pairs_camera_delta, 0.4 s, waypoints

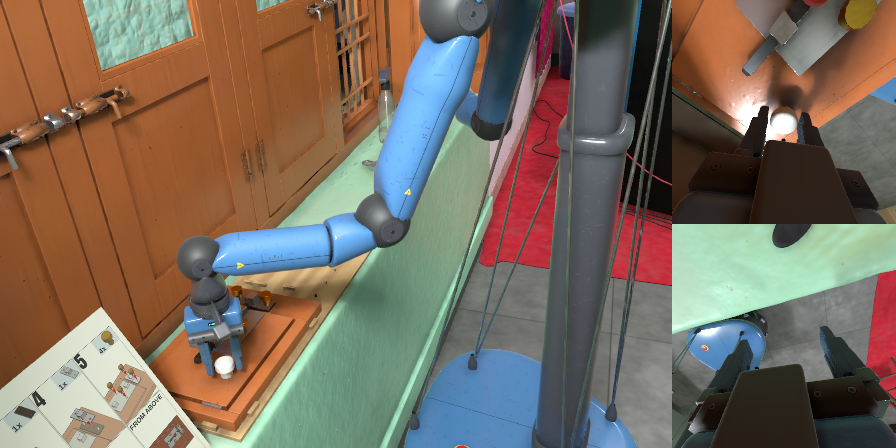R 292 -261 1834, 9 88 47, 47 -45 76, 94. L -204 253 1102, 9 88 47, 97 -18 14, 41. Base. Camera 791, -9 -88 -47

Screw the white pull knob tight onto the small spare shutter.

R: position x=+0 y=+0 z=+0 | L: position x=+0 y=+0 z=+0 rotation rx=-5.0 ry=-48.6 rz=-25.9 | base forward=+0 left=+0 turn_left=+0.0
